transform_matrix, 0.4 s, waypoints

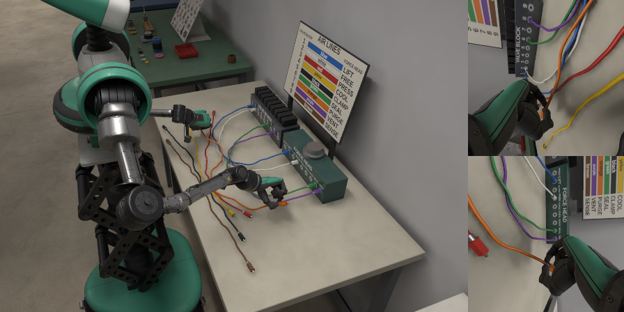R 466 -368 72, 39 -50 -77, 79 61 0, 0, tips 17 36 106, 19 55 108, 7 45 64, -10 43 57, -21 41 52. L 361 223 41, 4 64 -76, -100 8 1, 0, tips 17 -34 107, 19 -55 109, 7 -44 66, -10 -41 59, -21 -40 53. Base. Camera 6 -1169 982, 27 74 -61, 94 -35 0
right matrix: -0.470 0.794 0.385 0.466 0.615 0.608 -0.502 -0.368 -0.633 0.001 -0.774 0.072; gripper: 0.000; thumb: 0.017 0.036 0.106; index: 0.019 0.055 0.108; middle: 0.007 0.045 0.064; ring: -0.010 0.043 0.057; little: -0.021 0.041 0.052
left matrix: -0.065 -0.997 0.040 0.361 -0.762 0.075 0.644 0.223 -0.645 0.012 -0.764 0.041; gripper: 0.000; thumb: 0.017 -0.034 0.107; index: 0.019 -0.055 0.109; middle: 0.007 -0.044 0.066; ring: -0.010 -0.041 0.059; little: -0.021 -0.040 0.053
base: 0.000 0.000 0.000

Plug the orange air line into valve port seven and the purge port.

right matrix: -0.588 0.657 0.471 0.491 0.523 0.754 -0.398 -0.327 -0.616 0.012 -0.787 0.069; gripper: 0.001; thumb: 0.018 0.043 0.103; index: 0.020 0.048 0.105; middle: 0.007 0.045 0.063; ring: -0.010 0.043 0.056
left matrix: -0.298 -0.929 0.219 0.408 -0.719 0.370 0.589 0.199 -0.628 0.018 -0.778 0.046; thumb: 0.019 -0.044 0.102; index: 0.021 -0.045 0.103; middle: 0.007 -0.045 0.063; ring: -0.010 -0.041 0.057; little: -0.021 -0.041 0.051
base: 0.000 0.000 0.001
